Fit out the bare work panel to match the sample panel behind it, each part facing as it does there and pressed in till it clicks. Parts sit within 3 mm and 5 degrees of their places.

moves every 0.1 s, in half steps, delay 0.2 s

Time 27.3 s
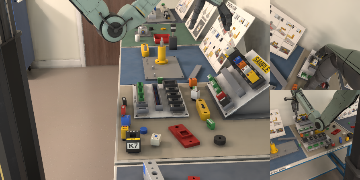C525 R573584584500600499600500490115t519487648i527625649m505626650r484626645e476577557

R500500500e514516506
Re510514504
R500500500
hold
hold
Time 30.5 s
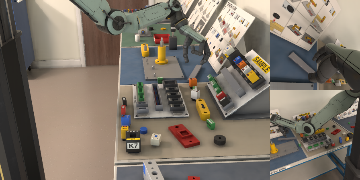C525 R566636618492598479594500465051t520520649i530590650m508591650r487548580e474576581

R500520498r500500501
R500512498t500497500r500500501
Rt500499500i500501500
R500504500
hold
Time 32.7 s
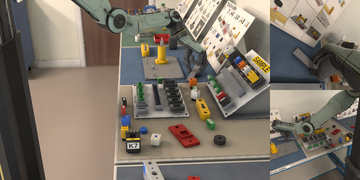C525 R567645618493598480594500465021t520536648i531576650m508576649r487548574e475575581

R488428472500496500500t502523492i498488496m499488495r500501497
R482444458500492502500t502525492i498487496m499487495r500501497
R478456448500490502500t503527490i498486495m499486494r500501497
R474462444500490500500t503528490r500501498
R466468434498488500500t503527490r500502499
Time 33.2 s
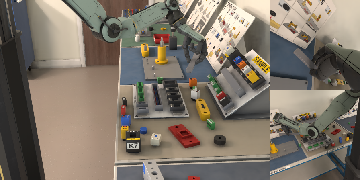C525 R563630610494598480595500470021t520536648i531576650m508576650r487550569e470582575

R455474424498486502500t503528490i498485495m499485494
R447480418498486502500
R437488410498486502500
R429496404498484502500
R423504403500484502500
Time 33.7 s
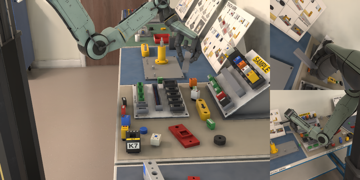C525 R552622591497598479598499482021t520536648i531576650m508576650r487552567e457594560

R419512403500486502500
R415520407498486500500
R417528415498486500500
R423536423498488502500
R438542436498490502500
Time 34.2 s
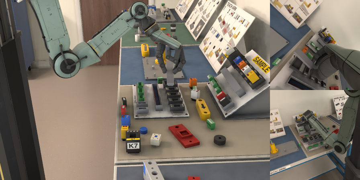C525 R530625564500598479600499497021t520536648i531576650m508576650r487552567e432604541

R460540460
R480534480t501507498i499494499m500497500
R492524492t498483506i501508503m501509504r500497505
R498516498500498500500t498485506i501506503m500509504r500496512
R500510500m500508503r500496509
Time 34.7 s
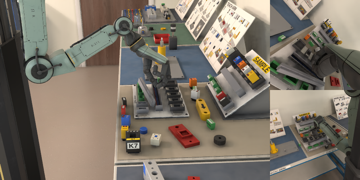C525 R518635552501598479600500503000t521554643i530566648m508564646r487552568e411605532

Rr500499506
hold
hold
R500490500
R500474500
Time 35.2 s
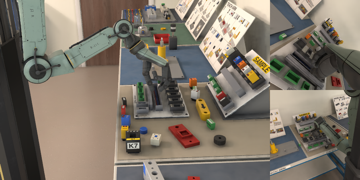C525 R518636552501598479600500504014t519540649i531572650m508573650r487548579e409605531

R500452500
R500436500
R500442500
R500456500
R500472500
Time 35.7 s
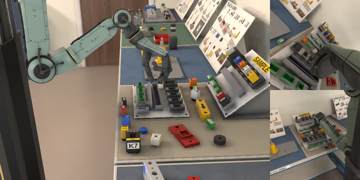C525 R518625552502598479600499504014t519540649i531572650m508573650r487548579e413605532

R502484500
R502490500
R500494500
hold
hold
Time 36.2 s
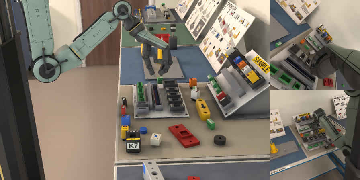C525 R518619552501598479600500504014t519540649i531572650m508573650r487548579e417605534

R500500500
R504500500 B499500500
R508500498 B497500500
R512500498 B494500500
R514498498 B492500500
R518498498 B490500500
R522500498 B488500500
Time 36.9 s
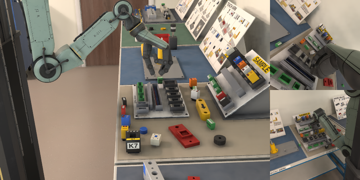C525 R519619552501598479600500504014t519540649i531572650m508573650r487548579e417605534

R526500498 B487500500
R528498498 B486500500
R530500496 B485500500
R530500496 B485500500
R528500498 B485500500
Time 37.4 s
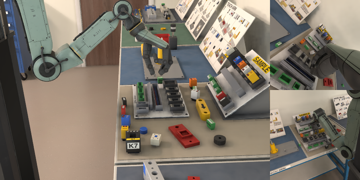C525 R519619552501598479600500504014t519540649i531572650m508573650r487548579e416605537

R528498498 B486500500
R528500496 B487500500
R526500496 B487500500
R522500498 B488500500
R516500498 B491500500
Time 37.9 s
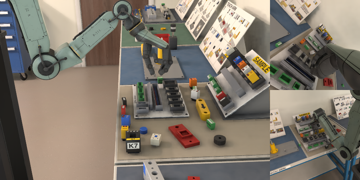C525 R519619552501598479600500504014t519540649i531572650m508573650r487548579e416604539

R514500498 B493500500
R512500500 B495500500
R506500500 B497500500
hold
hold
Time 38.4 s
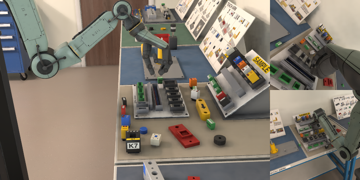C525 R518619552501598479600500504014t519540649i531572650m508573650r487548579e415604540

hold
Ri500501500
Rt500495501i500507501m500497498
Rt500481503i498523503m499485485
Rt500463502i497537502m499479464
Rt501460499i494539498m500485453
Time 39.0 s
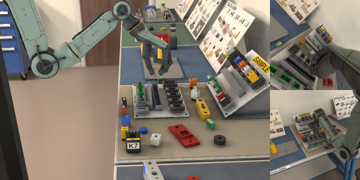C525 R518619552501598479600500504016t519539649i531575651m508572649r487548579e414604540

Rt501467496i494528495m501496464
Rt500482496i492514496m501500481
hold
Rm500501495
Rt500501500i499494501
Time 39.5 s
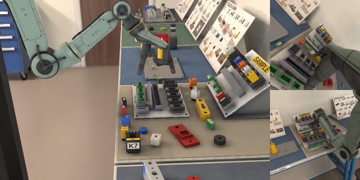C525 R518619552501598479600500504080t520489648i523624649m508552595r487548579e414604540

R498508500502500500500t500504501i500490501
R494520500506502500500t500508501i500489501
R488532498512502500500t500510501i500490501
R486542498514502500500t500510500i500490500
R484548498516502500500t500510500i500490500
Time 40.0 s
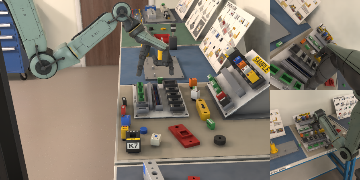C525 R518621552501598481600500503073t520492648i520615650m508553590r487548579e413604540

R484546498516502500500t500510500i500490494
R486540498514502500500t500509499i501490488
R490532500510502500500t500510494i502491484
R494522500508502500500t501511486i502492487
R496514500t502511482i502491493
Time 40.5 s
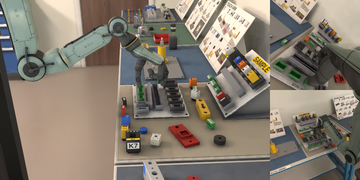C525 R514633552500600495600500502047t520508649i520596644m508553590r487548579e403605537

R496510500502500500500t501508487i501490498
R498506500502500500500t501508493i501490499
Rt500509498i500495500
Rt501508500i501495500
Rt500506500
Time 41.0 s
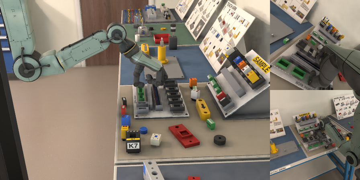C525 R512637552500600499600500501023t522525629i523581631m508553590r487548579e400605537

Rt500506500i500497500
Rt500501498i500495498m500500499
Rt501508496i502488495m500500496r500501497
Rt500499500i500499500m500500501r500500501
R500508498t500501502i499504502m500500502r500500501
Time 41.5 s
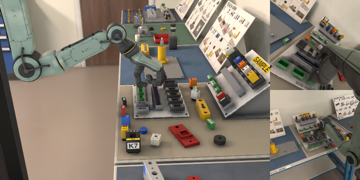C525 R512637552500600499600500501010t522535628i524575630m508553589r487548579e400605537

R500516498
R500522498
R500524496t500501500
R500520498
R500512500
